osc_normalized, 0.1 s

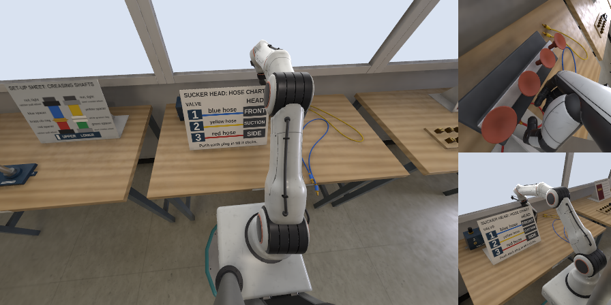R 687 -92 917, -24 36 -90, -3 -93 -37, 14, tips 24 42 154, 24 92 156, 9 62 105, -14 58 93, -31 56 83. Base. Camera 13 149 1518, 56 -5 -83, -10 -100 0

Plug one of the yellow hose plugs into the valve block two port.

[-0.013, -0.036, 0.029, 0.009, 0.002, 0.012, 0.79, 0.000, 0.000, 0.000, 0.000, 0.000, 0.000, 0.000, 0.000, 0.000, 0.000, 0.000, 0.000, 0.000, 0.000, 0.000, 0.000, 0.000, 0.000]
